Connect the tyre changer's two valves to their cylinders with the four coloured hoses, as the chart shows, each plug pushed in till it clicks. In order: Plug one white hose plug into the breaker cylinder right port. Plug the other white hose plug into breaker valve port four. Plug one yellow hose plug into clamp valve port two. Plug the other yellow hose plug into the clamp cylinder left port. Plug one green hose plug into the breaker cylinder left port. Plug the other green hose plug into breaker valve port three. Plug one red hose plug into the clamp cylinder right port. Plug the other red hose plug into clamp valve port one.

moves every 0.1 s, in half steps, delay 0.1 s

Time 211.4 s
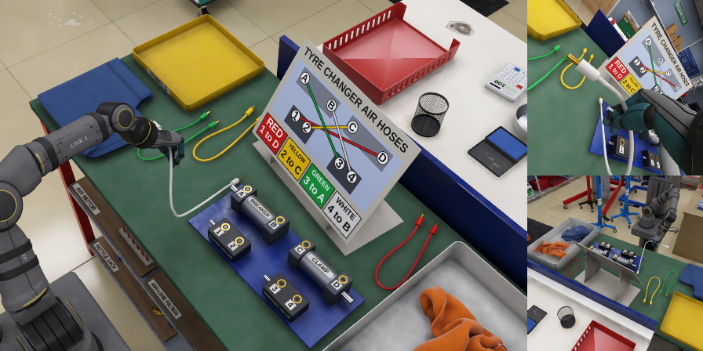C553 R458791474503600492591500541000t512543603i521538604m503537605e390734400

R484448505500464500500
R487456503500464500500
R488464501500464500500
R492470499500464500500
R493474501500464500500
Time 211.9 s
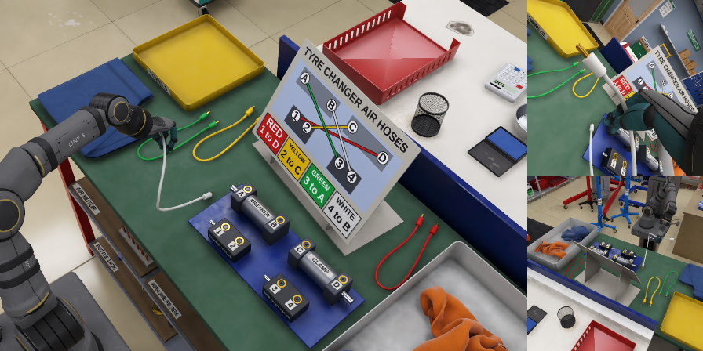C553 R454780475505600493577500564000t512543603i521538604m503537605e395727390

R494476499500464500500
R497478500500464500500
R497482500501464502500
R499486498501466502500
R499490498501470502500
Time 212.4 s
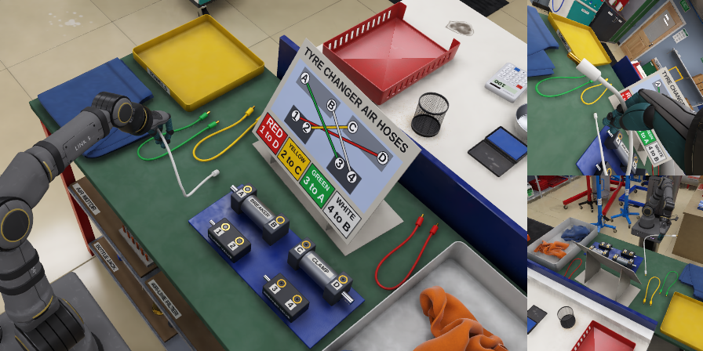C553 R453777475507600494561500579000t512543603i521538604m503537605e400724386

R499494498500476500500
R500496497500484500500
hold
hold
hold
